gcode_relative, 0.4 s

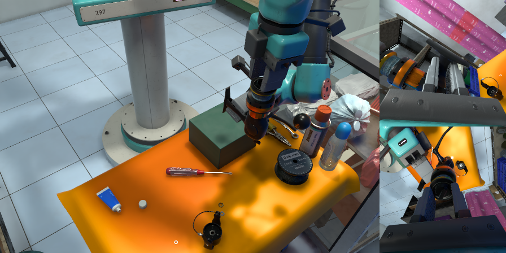R 771 55 386, -4 -2 -100, 100 3 -4, 31. L 727 36 274, 41 -89 21, -22 -32 -92, 16. Camera 1167 -238 731, -66 25 -71, 35 94 0

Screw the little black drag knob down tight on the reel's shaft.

T1 G91 G1 X0.0 Y0.0 Z0.0 A2.0 B0.4 C44.2 S30.8
T2 G91 G1 X0.0 Y0.0 Z0.0 A0.0 B0.0 C0.0 S0.0
